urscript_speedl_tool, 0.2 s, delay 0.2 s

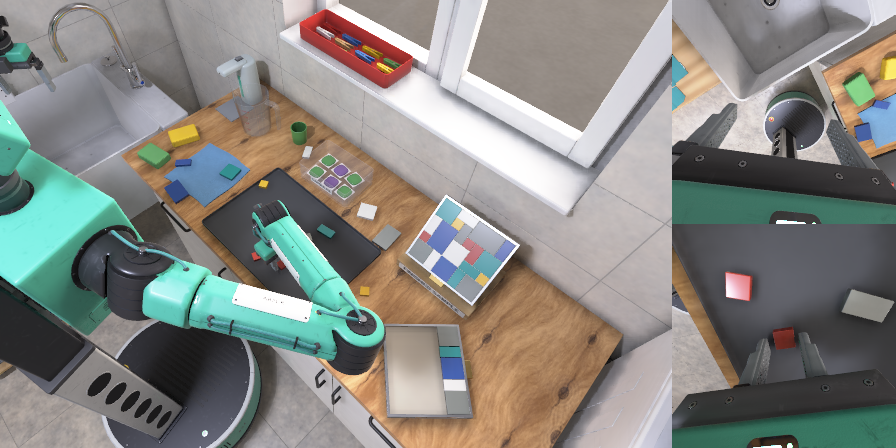R -154 1035 577, 0 100 0, 74 0 68, 36. L -855 762 976, 0 100 0, 100 0 9, 110. Base. Camera 1065, 0 83 56, 100 0 0

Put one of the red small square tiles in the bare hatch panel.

speedl(in_tool([0.001, 0.001, 0.012, 0.00, 0.00, 0.00]), a=5) # right
rq_move(173) # right
speedl(in_tool([0.000, 0.000, 0.000, 0.00, 0.00, 0.00]), a=5) # left
rq_move(0) # left
set_base([0.000, 0.000, 0.00])
